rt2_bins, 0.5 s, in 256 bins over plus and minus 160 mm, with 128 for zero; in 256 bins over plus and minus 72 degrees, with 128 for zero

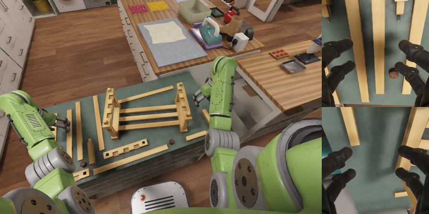R 509 -331 154, 3 7 -100, -5 100 7, 62, tips 18 -39 146, 18 39 147, -18 39 147, -18 -39 147. L 500 448 112, -2 -5 -100, -9 99 -5, 62, tips 19 39 146, 18 -38 146, -18 -39 146, -18 39 146. Base. Camera 103 -13 800, 54 -10 -84, -19 -98 0

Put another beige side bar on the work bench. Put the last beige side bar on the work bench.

0 133 158 169 129 130 121 129 128 128 128 128 128 128 128 128 128 128 128 128 142 47 174 125 128 122 130 128 128 128 128 128 128 128 128 128 128 128 128 128 128 128
